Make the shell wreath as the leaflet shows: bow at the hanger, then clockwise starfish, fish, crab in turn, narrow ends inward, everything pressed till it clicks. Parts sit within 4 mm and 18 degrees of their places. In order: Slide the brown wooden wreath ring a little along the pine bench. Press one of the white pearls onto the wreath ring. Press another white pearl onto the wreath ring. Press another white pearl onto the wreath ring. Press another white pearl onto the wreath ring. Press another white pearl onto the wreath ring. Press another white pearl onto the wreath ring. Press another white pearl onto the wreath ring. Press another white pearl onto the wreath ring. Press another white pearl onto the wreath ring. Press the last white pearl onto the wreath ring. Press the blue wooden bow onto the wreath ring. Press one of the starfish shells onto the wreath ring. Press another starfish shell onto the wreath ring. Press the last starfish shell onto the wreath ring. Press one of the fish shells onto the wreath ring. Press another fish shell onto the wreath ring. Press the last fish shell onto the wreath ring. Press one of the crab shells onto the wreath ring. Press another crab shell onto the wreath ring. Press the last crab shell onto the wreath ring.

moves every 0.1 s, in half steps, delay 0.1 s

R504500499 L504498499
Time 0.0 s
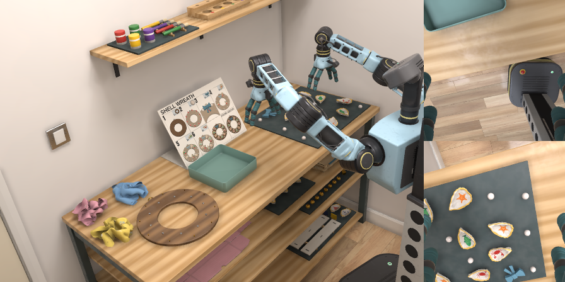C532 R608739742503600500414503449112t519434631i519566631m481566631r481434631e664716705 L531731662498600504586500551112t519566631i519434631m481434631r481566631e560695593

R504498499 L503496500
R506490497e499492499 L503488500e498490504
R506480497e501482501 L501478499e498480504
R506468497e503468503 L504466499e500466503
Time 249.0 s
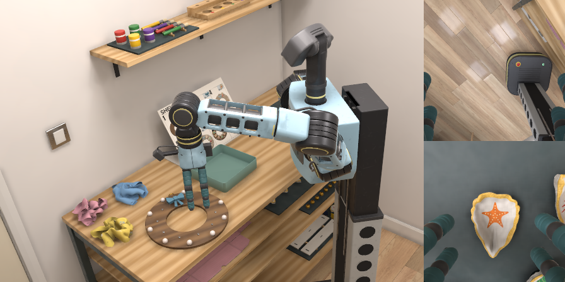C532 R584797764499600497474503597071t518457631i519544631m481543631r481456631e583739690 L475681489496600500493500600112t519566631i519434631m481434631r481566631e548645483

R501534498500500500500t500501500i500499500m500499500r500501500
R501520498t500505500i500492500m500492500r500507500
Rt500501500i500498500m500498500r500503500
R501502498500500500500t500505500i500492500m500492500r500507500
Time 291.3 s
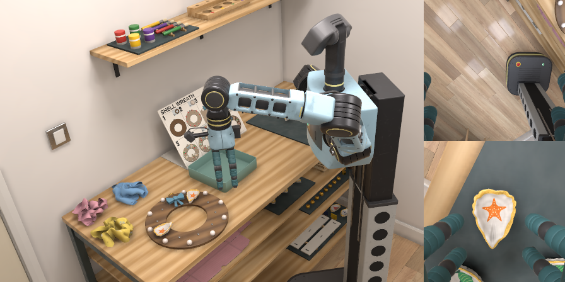C532 R624791761502600499403502524055t519465631i519536631m481536631r481464631e625735686 L492681507496600500494500600112t519566631i519434631m481434631r481566631e566645501

hold
R498502499
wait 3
R501526498497498500500t500496500i500503501m500503500r500497500
R501550498
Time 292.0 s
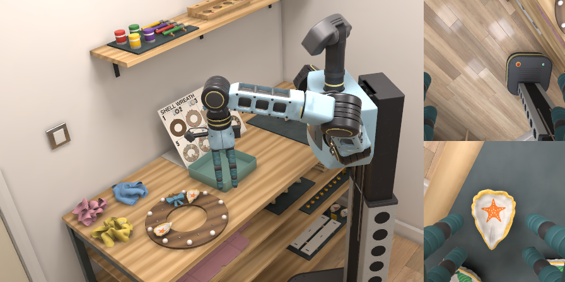C532 R624792761502600499403502524055t519465631i519536631m481536631r481464631e625735686 L492681507496600500494500600112t519566631i519434631m481434631r481566631e566645501

R501560498
R501552498
R503534500i500501500
R503520500
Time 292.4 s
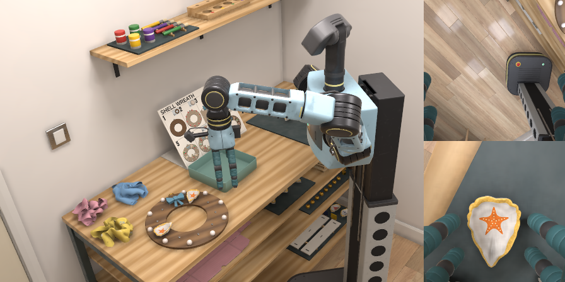C532 R624801761502600497403502523061t519461631i519538631m481538631r481462631e623738687 L492681507496600500494500600112t519566631i519434631m481434631r481566631e566645501

hold
R500504500
hold
hold
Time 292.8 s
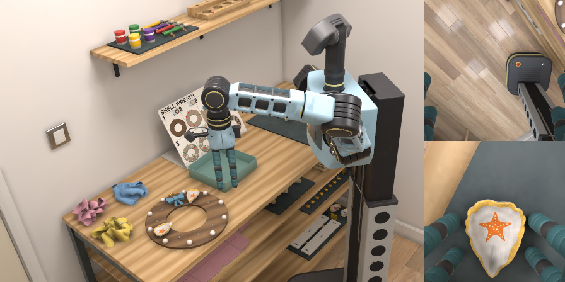C532 R625803761502600497403503523062t519461631i519539631m481538631r481461631e623738687 L492681507496600500494500600112t519566631i519434631m481434631r481566631e566645501

hold
R500498500t500506500i500494500m500494500r500506500
R501496498t500512500i500488500m500488500r500512500
Rt500512500m500488500r500512500
Rt500512500i500488500m500488500r500512500
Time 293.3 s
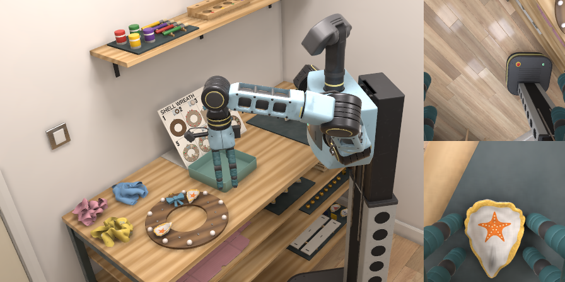C532 R624803761502600498403503523049t519468631i519533632m481532631r481468631e623738687 L492681507496600500494500600112t519566631i519434631m481434631r481566631e566645501

Rt500499500i500500499m500488500r500512500
Rt500503499i500493498m500497499r500503499
Rt500507498i500487497m500495498r500505498
Rt500507498i500488498m500497498r500503498
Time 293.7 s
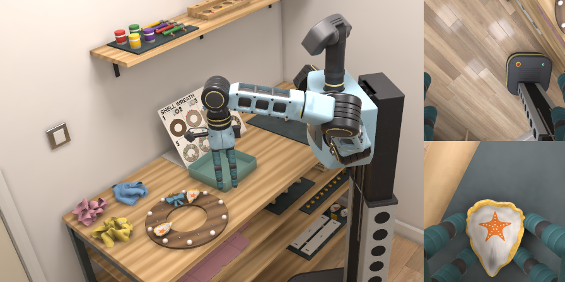C532 R625803761502600498403503523048t519469631i519533631m481525632r481475632e623738687 L492681507496600500494500600112t519566631i519434631m481434631r481566631e566645501

Rt500507498m500495498r500505498
hold
R502488501r500504499
R502468501m500496499
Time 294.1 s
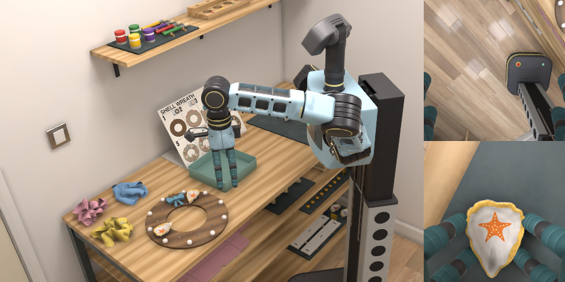C532 R625803761502600498403503523047t519470631i519532631m481525630r481476630e623738687 L492681507496600500494500600112t519566631i519434631m481434631r481566631e566645501

R496444502500498500500
R484424498500494500500
R457418494500488500500
R423424485500484500500
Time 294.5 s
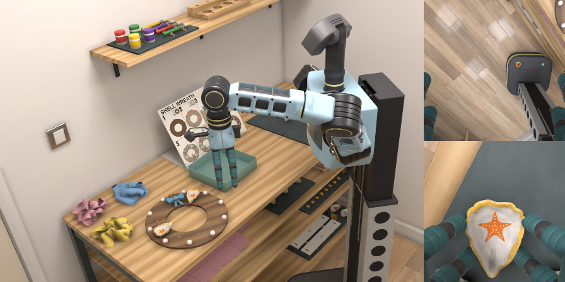C532 R623793761502600498402503521047t519470631i519532631m481525630r481476630e625735686 L492681507496600500494500600112t519566631i519434631m481434631r481566631e566645501

R394442480500482500500
R376462473499480502500
R370480468499480502500
R368490464499480502500e473526509
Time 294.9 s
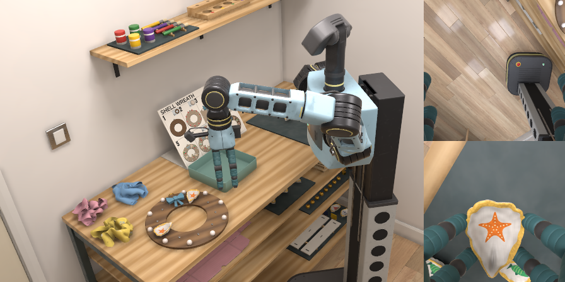C532 R609784758503600499401503512047t519470631i519532631m481525630r481476630e625735686 L492681507496600500494500600112t519566631i519434631m481434631r481566631e566645501

R369496460499480502500
R368500457499480502500
R369500453499480502500
R369498450499480502500
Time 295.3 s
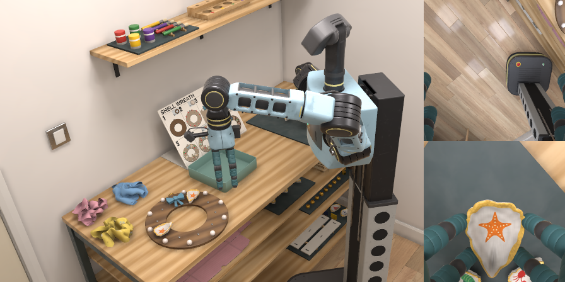C532 R584783751504600499400504499047t519470631i519532631m481525630r481476630e620740688 L492681507496600500494500600112t519566631i519434631m481434631r481566631e566645501

R370496445499480502500
R372496442499480502500e470504538
R373498438499480502500e466500542
R376500435498480503500e467490551
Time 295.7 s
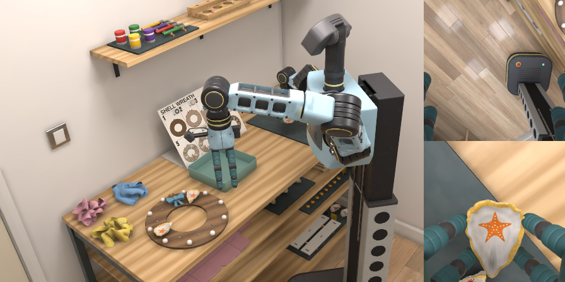C532 R562783742504600500401504488047t519470631i519532631m481525630r481476630e614742694 L492681507496600500494500600112t519566631i519434631m481434631r481566631e566645501

R379502430498482503500e461490553
R383500425498480503500e455490551
R388498419499480502500e450484557
R390498413499480502500e441486555
